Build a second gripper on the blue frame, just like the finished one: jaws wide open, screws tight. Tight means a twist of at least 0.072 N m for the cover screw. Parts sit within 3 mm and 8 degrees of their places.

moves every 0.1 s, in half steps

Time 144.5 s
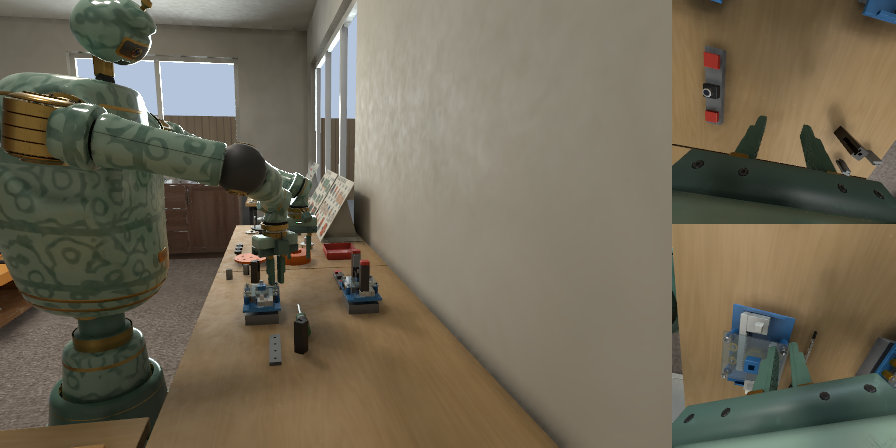C512 R465596502500600501580500560016e460517433 L475593553500600500401500484048e418522595

R500474497500492500500
R500450492500486500500
R503432472500474500500
R505426446500464500505 L499496496
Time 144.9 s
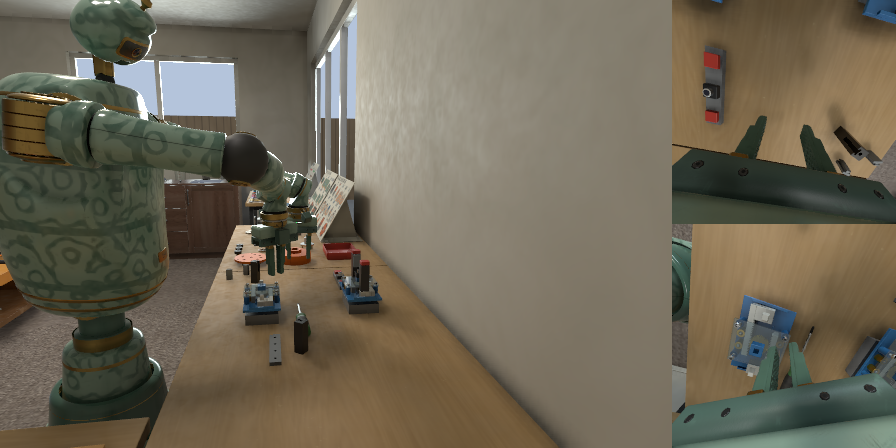C512 R465587499500600501573499569016e462511429 L475593553500600499401500484048e418522595

R507436425500458500500e512468419 L500482477
R508452409499456501508e506480408 L503468452
R509470402499456501500 L504476417
R508482401497456500506 L505490387
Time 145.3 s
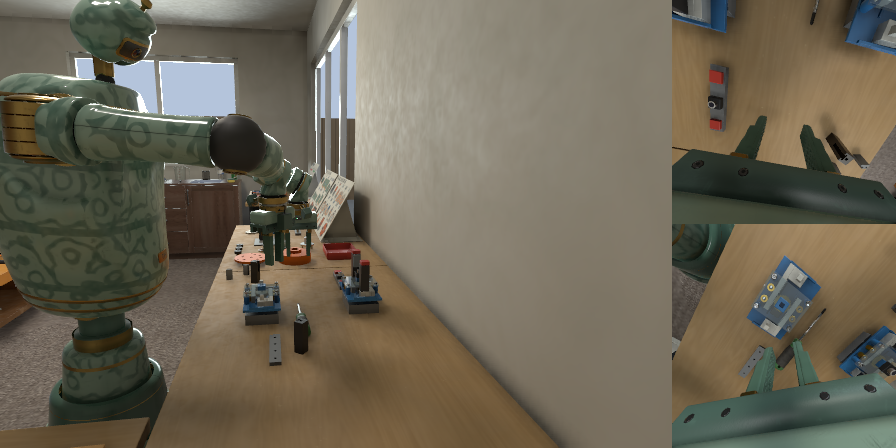C512 R467576482500600501548499588026e464506410 L475589543500600500401500484048e423521592

R506494400497456500500 L508496370
R506502400499456501505 L510496364
R509506397499456501500 L510498364
R511504395497456500506 L510498367
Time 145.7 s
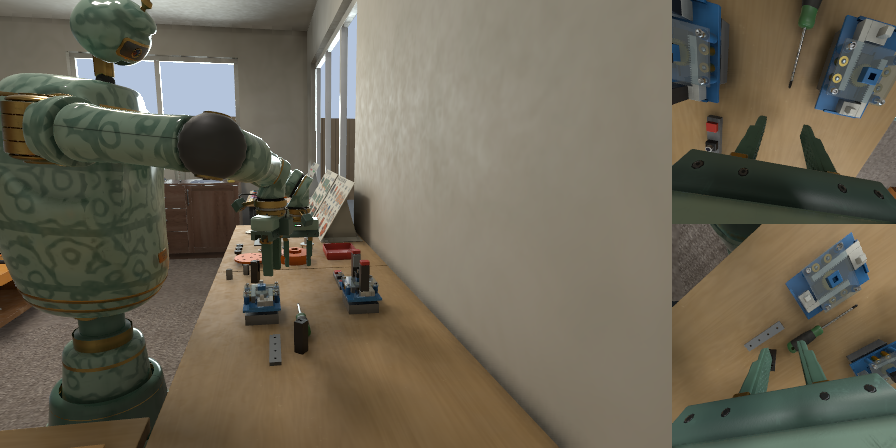C512 R469576460500600501517499598037e459507389 L478589515500600500401500484048e437523574

R511502398497456500500 L513504373
R509500400499456501500 L516512378
R511498398499456501500 L515530391
R512496397500456500500 L512546411
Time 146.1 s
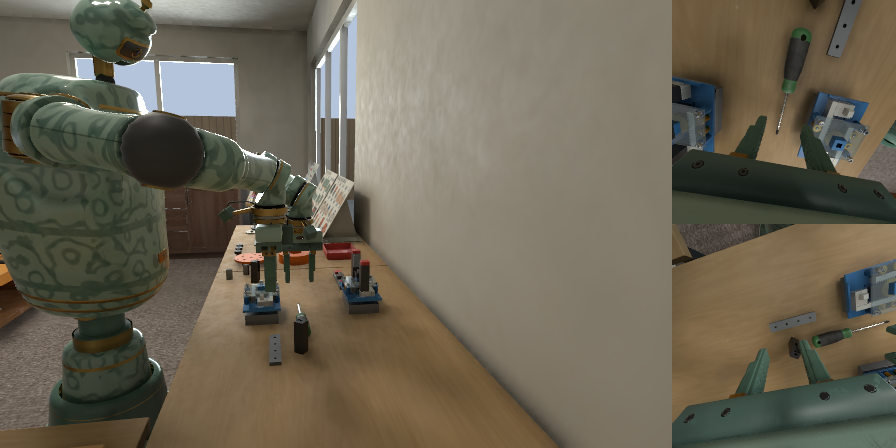C512 R471576441500600501489499599043e450508371 L481591492499600500401499484048e445525551

R511498398499456499500 L507554445
R506500400497458500505 L503552475
R506502405497460500500 L500534494
R508508415500464500500
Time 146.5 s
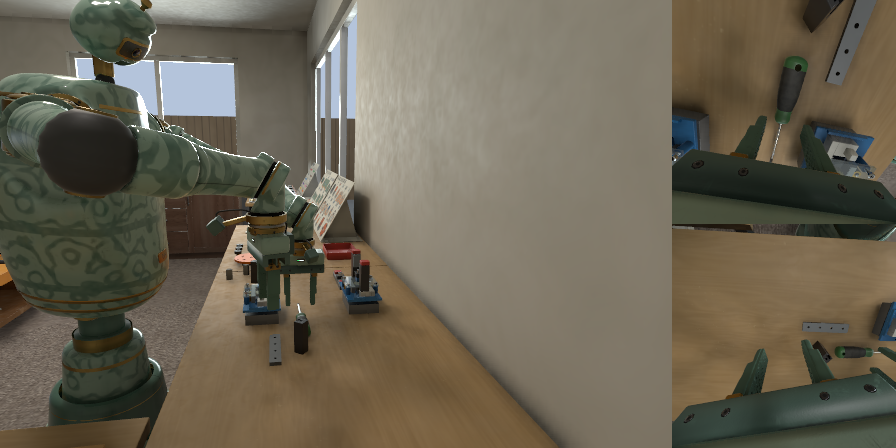C512 R474576417500600500455500589048e437508356 L482602481499600500401499484048e445531541

R507518439500470500497
R503524463497478500500
R501516484
R500506497500496500500
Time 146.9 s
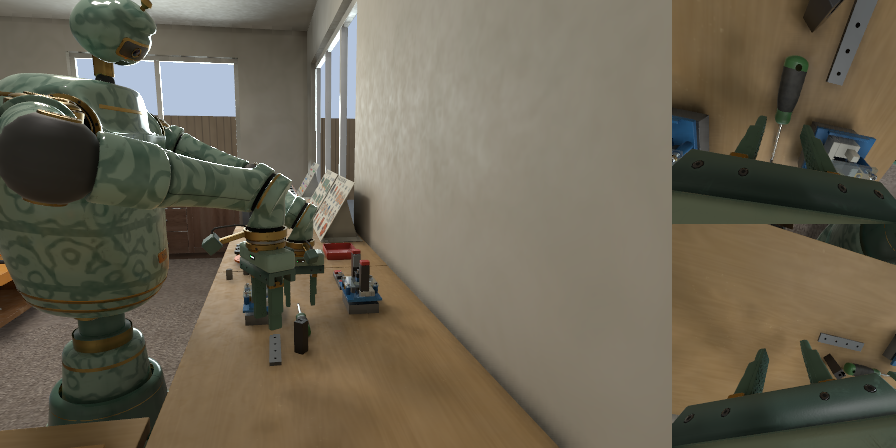C512 R475580408500600500441500581045e431509352 L482602481500600500401500484048e445531541

hold
hold
hold
hold
L500520500
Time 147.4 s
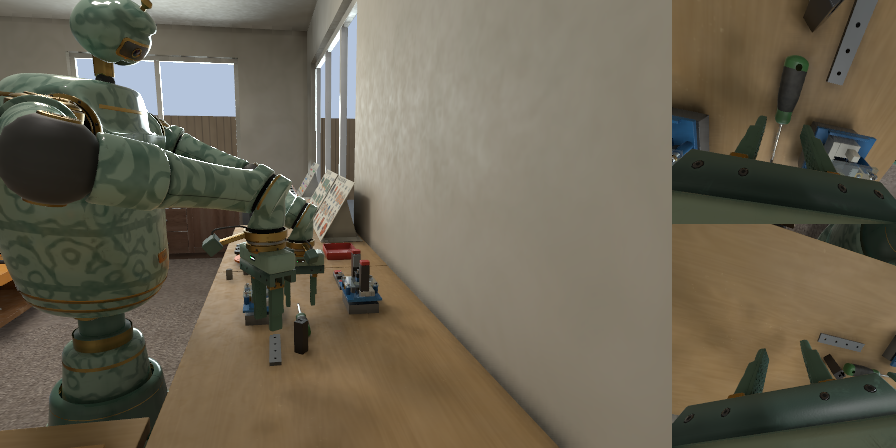C512 R475580408500600500440500580045e431509352 L482602481500600500401500484048e445531541

L501540499
L499550499
L499546501
L499530501
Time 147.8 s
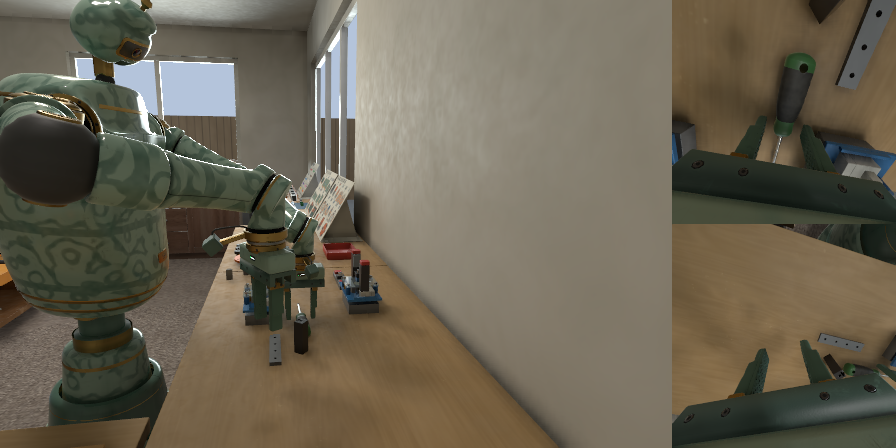C512 R475580408500600500440500580045e431509352 L483610481500600500401499484048e442536538

L500514500500498500460
L500504500500498500460
L500500500500500500464
hold
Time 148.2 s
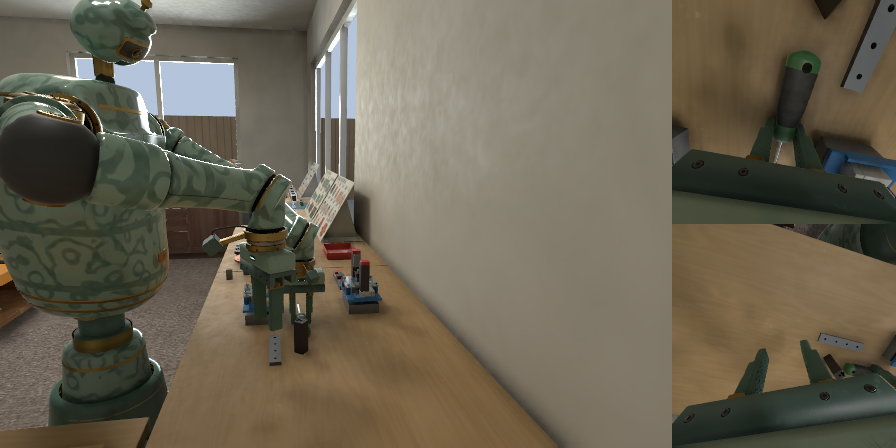C512 R475580408500600500440500580045e431509352 L483613481499600500401499484026e442537537

R499496499499498499500 L499494501
R499480499496484496500 L499470501494500497500
R499460501493466493500 L499442499487500496500
R500440506490450490500 L499418496475502497500
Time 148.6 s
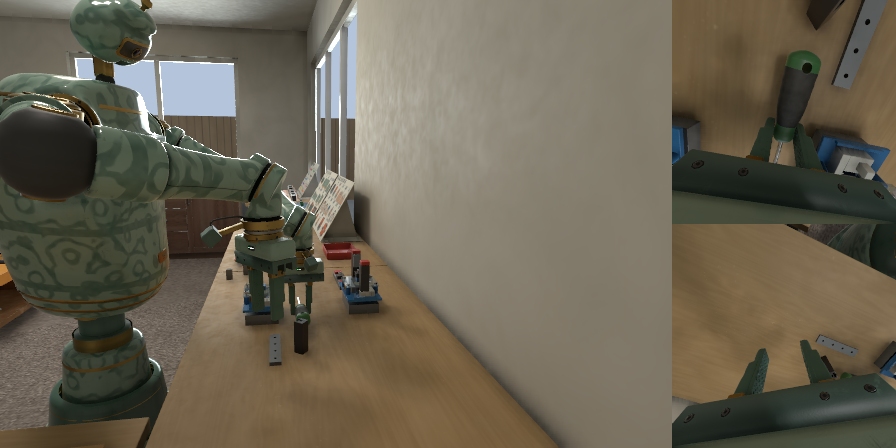C512 R475575408504600497428505569045e431508352 L483605481502600493401501484026e443535542

R501428513489438486504 L499404496462504496500
R503424525490432485500 L496396499456504496500
R504426538491430483500 L490392501455502495500
R503434551493430482500 L483392509455502495500
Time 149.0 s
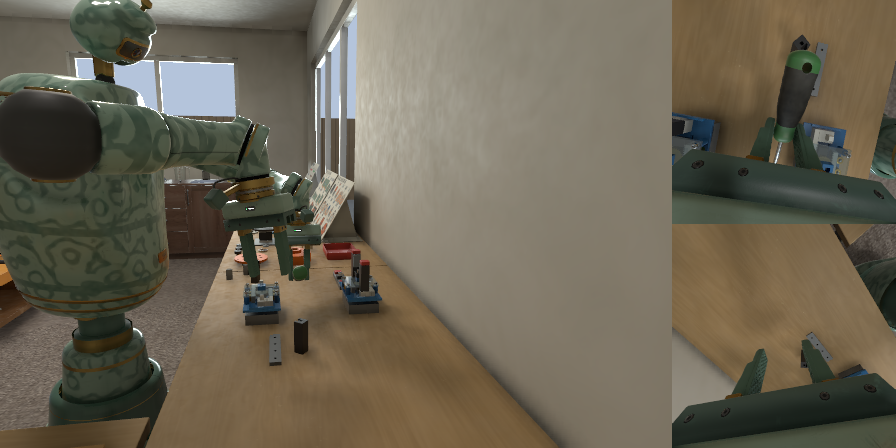C512 R476559415519598496405519525049e432504352 L481583481506593463401500486026e440531560

R502442558494430480500 L476396521455504495500
R503452565498430482500 L468410536456504496500
R506458571501430482504 L462432544458504497500
R505466578506430480500 L462466541465502496500
